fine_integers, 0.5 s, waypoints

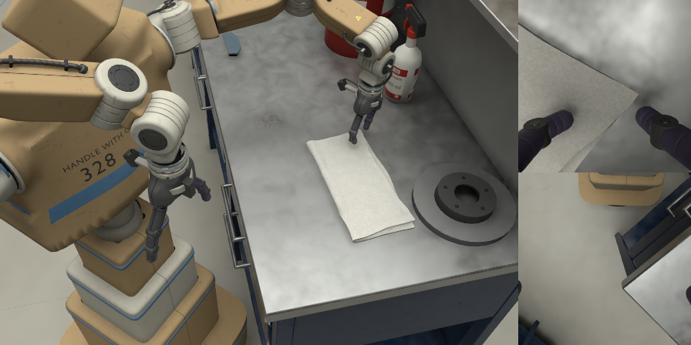R 317 -85 1158, 0 0 -100, 0 100 0, 126, tips 0 -74 146, 0 74 147. L 402 531 910, 0 0 -100, 5 100 0, 49, tips 0 33 146, 0 -33 146. Camera 707 -446 1883, -35 55 -76, 84 54 0
31685,-8520,115840,2,-31401,40,12610,0,-7441,14611,0,7368,14672,40233,53133,91003,-785,-31362,11,4876,0,3275,14626,0,-3261,14641

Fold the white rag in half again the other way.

31649,-8517,115848,1,-31406,22,12610,0,-7436,14613,0,7360,14675,42010,53635,95110,-321,-31507,-18,4061,0,2750,14568,0,-2612,14583
